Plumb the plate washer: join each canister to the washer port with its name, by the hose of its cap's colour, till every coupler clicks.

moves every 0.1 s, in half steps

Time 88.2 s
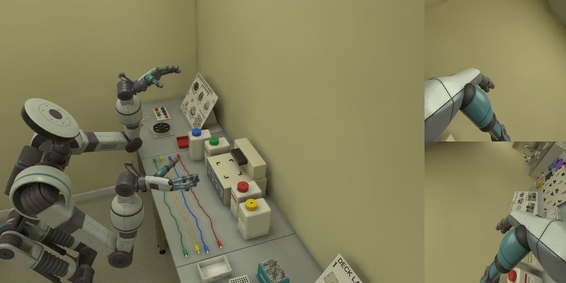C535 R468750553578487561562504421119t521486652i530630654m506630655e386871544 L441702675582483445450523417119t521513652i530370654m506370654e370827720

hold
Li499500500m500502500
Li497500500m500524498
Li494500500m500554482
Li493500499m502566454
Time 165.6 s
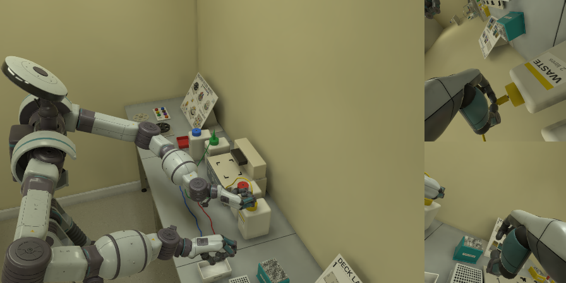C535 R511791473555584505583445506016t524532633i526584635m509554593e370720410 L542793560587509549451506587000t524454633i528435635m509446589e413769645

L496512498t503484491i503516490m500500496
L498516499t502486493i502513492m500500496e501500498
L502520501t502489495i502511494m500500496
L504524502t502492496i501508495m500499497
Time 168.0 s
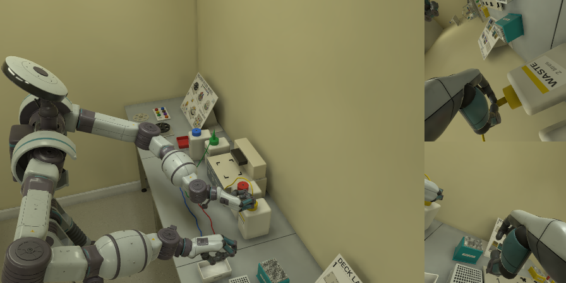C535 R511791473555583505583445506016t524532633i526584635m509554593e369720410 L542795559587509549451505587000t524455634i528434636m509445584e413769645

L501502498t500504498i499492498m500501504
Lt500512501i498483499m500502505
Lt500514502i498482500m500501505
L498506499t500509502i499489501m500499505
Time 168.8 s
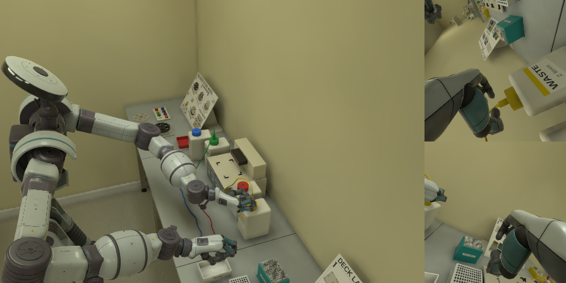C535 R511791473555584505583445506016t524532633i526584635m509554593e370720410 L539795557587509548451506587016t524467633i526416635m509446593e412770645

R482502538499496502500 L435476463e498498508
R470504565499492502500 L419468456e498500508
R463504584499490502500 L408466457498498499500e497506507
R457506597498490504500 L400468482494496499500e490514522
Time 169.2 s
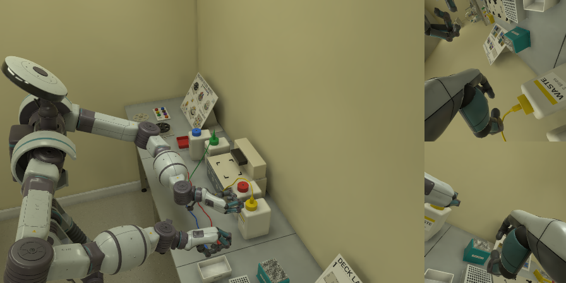C535 R506792486554584507583446510016t524532633i526584635m509554593e371720410 L523788549587509548451506587016t524467633i526416635m509446593e412770648

R457504601500490504500 L400472515489492499500e481522542
R456506603500490504500 L408484554485490500500e469530561
R455508605500488504500 L420496577483488499500e463536571
R456506603498488504500 L433500592481486498500e456536576
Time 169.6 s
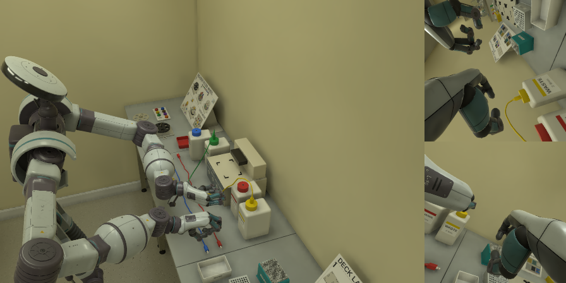C535 R496793507551585510584448516016t524532633i526584635m509554593e377723412 L504784558585514552447515583016t524467633i526416635m509446593e406775660

R456508603498488504500 L436504596481486498500e451536577
R459508602501488503500 L437504597481486498500e447532577
R459510602500488504500 L436506596481486498500e445530576
R458508604500488504500 L436504596481486498500e441528574
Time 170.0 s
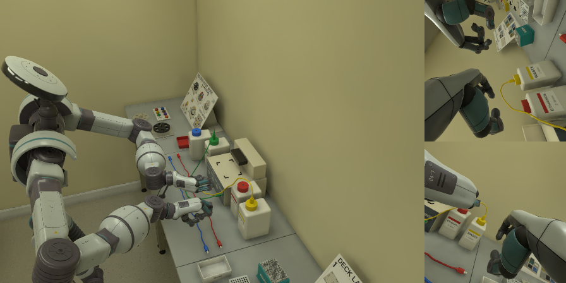C535 R488794529548587514583450523016t524532633i526584635m509554593e388728416 L490785578580521556440526576016t524467633i526416635m509446593e395781676

R458508604500488504500 L437506598481486498500e435528573
R461510603500488504500 L438502599481486498500e433524573
R460512605500486504500 L437504598481486498500e429520571
R461512603500486504500e572530549 L437504597481488498500e425516571
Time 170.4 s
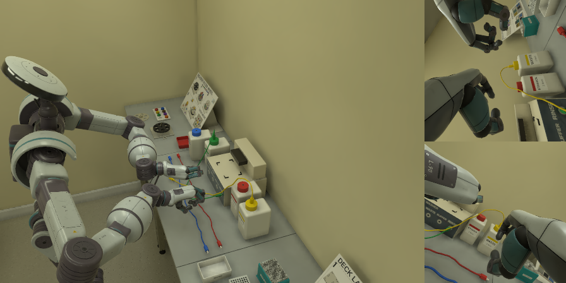C535 R479797551544588518582452531016t524532633i526584635m509554593e401735424 L477786598576529559434537566016t524467633i526416635m509446593e381786692

R461510603500486504500e574530554 L438502599481486498500e421512569
R463512604500488504500e575534561 L440506600480486500500e420508568
R464516605499488506500e574538568 L442506601480486500500e415502569
R466516606500486504500e573536571 L444504602481488498500e411496569
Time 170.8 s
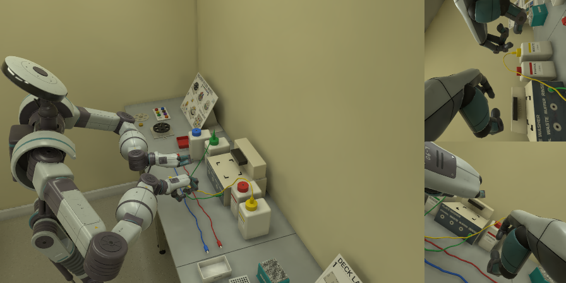C535 R471799573539589522581455538016t524532633i526584635m509554593e417742437 L464787618571537560430546554016t524467633i526416635m509446593e364787707

R466516606500486504500 L445502604481488498500e407490567
R465518603499486506500 L445504604481486498500e406486564
R467516604499484506500 L447500603481486498500e403476561
R469520605499484506500 L450502602480488500500e400468559
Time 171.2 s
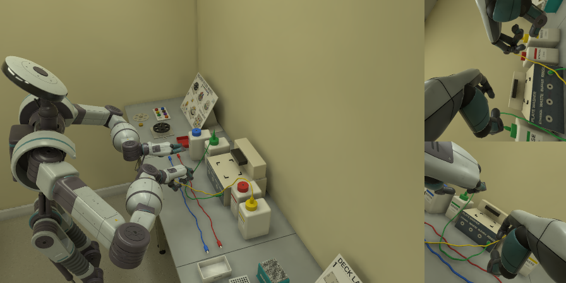C535 R464803595533591525578459547016t524532633i526584635m509554593e431749453 L452787640566545560426554541016t524467633i526416635m509446593e344784721

R469522605502486505500 L451504605480488500500e398462558
R469522605502486505500 L451504605480488500500e397456556
R470522603502484505500 L453502606481488498500e395448550
R470526603500484504500 L455500607481488498500e395438546
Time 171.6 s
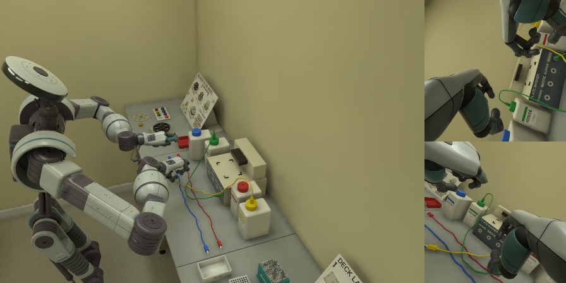C535 R457807617526592529574462555016t524532633i526584635m509554593e441756472 L442788662561553559424559526016t524467633i526416635m509446593e322774733

R468540598499486506500 L455502607478488499500e395430541
R467554590501486507500 L457502610478488499500e398424534
R466564581502486505500 L459502611480488500500e401420529
R469578567500488504500 L460502609480488500500e404418521
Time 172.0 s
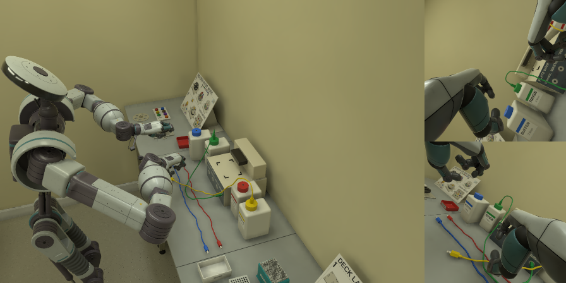C535 R450818637519593531570465563016t524532633i526584635m509554593e446764490 L433789685557561555423562510016t524467633i526416635m509446593e301759740

R469588556501490503500 L461500608481488498500e406416516
R472590540503492504500 L460500609481488498500e413412508
R474592528503492504500 L462502610480488500500
R482572516 L464500611478488499500
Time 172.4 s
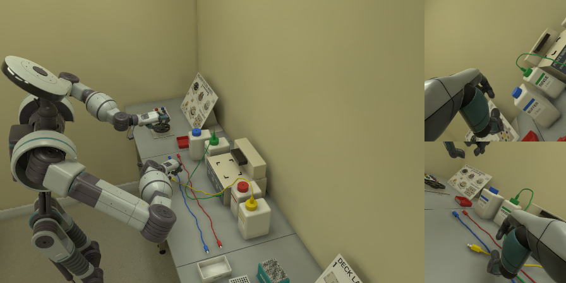C535 R444836647515594532566467567016t524532633i526584635m509554593e444774500 L425790707553568551423564495016t524467633i526416635m509446593e282741742

R487552509 L466504612478488499500
R496526503 L466502612480490500500
R498510499500498500500 L466500612480490500500
L466502612479488497500
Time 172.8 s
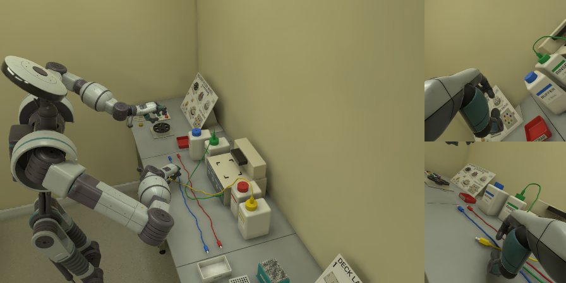C535 R442843648514594532566467568016t524532633i526584635m509554593e442780501 L418791730550575544424562479016t524467633i526416635m509446593e269725740

L467502613479488497500
L467502613480488500500
L466502612480488500500
L467502608480488500500
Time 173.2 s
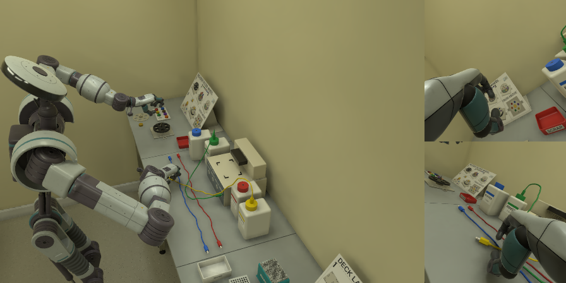C535 R442843648514594533565467568016t524532633i526584635m509554593e442779501 L411792754547580537428559464016t524467633i526416635m509446593e262715738

L470502598483490499500
L477500578487492499500
L484500552491494500500e491498496
L492500527
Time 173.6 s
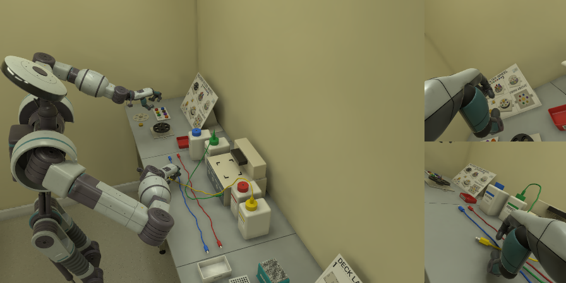C535 R442843648514594532565467568016t524532633i526584635m509554593e442779501 L406792770545584531430555454016t524467633i526416635m509446593e259712736

hold
hold
L500500500
hold
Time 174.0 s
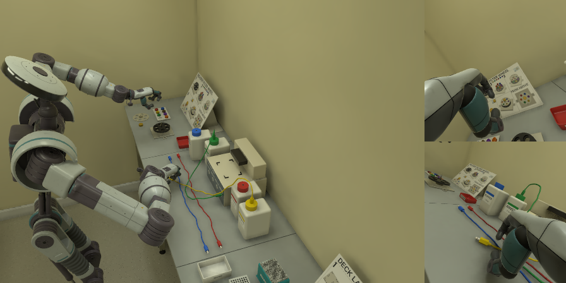C535 R442843648514594533565467568016t524532633i526584635m509554593e442779501 L405792771545584531431555453016t524467633i526416635m509446593e258712736

hold
hold
R499498502
hold
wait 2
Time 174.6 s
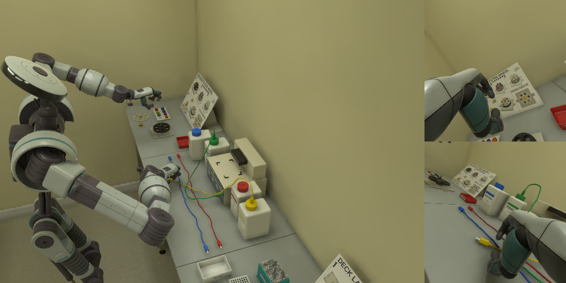C535 R442843648514594532565467568016t524532633i526584635m509554593e442779501 L405792771545584531431555453016t524467633i526416635m509446593e258712736

R501502507493500506500e513484519
R500506515486500511500
R499508526479498517500
R497512530475498521500
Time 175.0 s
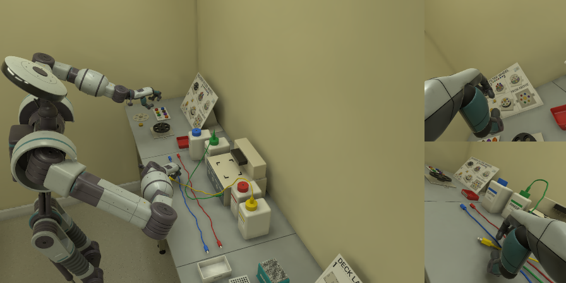C535 R442845650507597525567477571016t524532633i526584635m509554593e445775507 L405792771545584531431555453016t524467633i526416635m509446593e258712736

R499510530474498523500e532450572
R497512525475498521500
R497514516482498514500
R496516505490500507500
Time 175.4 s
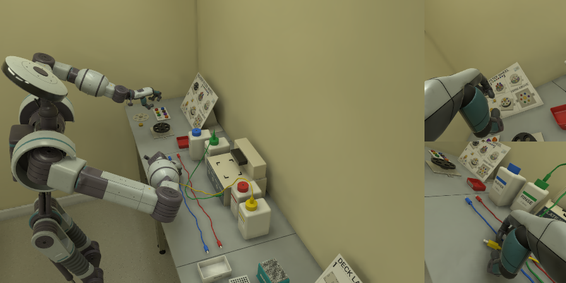C535 R441847655493599509568498573016t524532633i526584635m509554593e450768520 L405792771545584531431554453016t524467633i526416635m509446593e258712736

R494520495496500503500
R494518493
R497512496
L500500500
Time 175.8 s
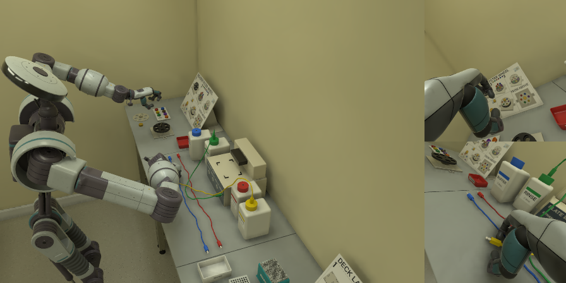C535 R440851654492599507568500573016t524532633i526584635m509554593e450769520 L405792771545584531431555453016t524467633i526416635m509446593e258712736

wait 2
R500502500
R500504500
R500506500
hold
